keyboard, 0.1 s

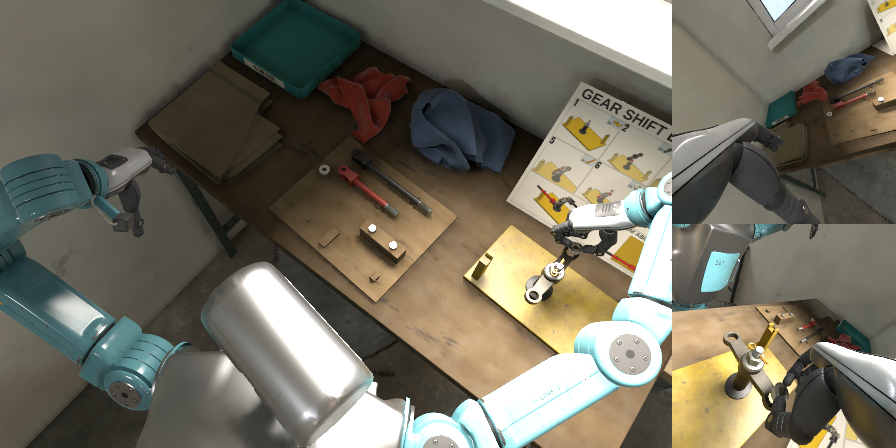R 416 894 387, -2 99 -17, -91 5 41, 10, tips 18 29 106, 18 64 108, 7 45 64. L -334 671 395, 0 100 0, -24 0 -97, 96, tips 15 12 123, 21 -106 124, 4 -106 125. Base. Camera 1830, -5 89 45, 100 5 0

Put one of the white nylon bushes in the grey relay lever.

R> w1 i3 x10
